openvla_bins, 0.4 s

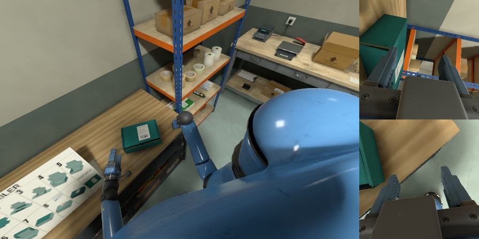R -4 39 860, -14 20 97, 95 -25 19, 70. L -371 202 776, -15 -76 63, -1 -63 -77, 70. Base. Camera 879, 0 -59 -81

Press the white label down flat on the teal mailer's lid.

done
